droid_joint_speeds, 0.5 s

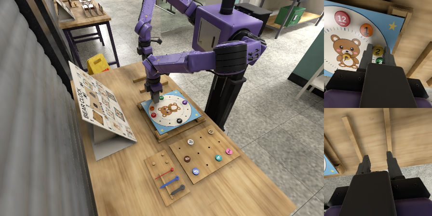R joints 130 27 48 109 99 74 -149, 459 -108 133, 0 0 -100, 17 -99 0, 40. L joints 113 35 55 104 -53 -78 92, 484 141 66, -1 0 -100, 17 -99 -1, 26. Torso joints 729. Base. Camera 636 738 646, -21 -65 -73, -95 32 -2

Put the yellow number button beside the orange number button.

[0.00, 0.00, 0.00, 0.00, 0.00, 0.00, 0.00, 0.57, -0.01, -0.03, -0.01, -0.02, 0.00, 0.01, 0.01, 0.82, 0.000, 0.000, 0.000, 0.000]
